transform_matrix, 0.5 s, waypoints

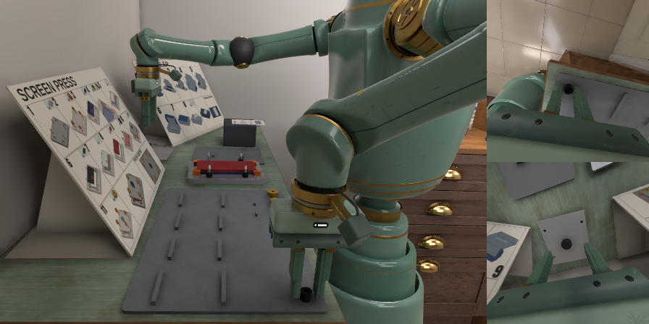R 639 -179 111, 0 0 -100, 7 100 0, 61. L 306 468 24, 0 0 -100, 100 0 0, 21. Base. Camera 429 876 334, -6 -95 -31, -100 5 5
right matrix: -0.998 0.068 0.002 0.639 0.068 0.998 -0.001 -0.179 -0.002 -0.001 -1.000 0.111; gripper: 0.061
left matrix: -0.003 1.000 -0.002 0.306 1.000 0.003 -0.002 0.468 -0.002 -0.002 -1.000 0.024; gripper: 0.021
base: 0.000 0.000 0.000

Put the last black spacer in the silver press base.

left matrix: -0.004 1.000 -0.003 0.305 1.000 0.004 -0.002 0.468 -0.002 -0.003 -1.000 0.024; gripper: 0.013
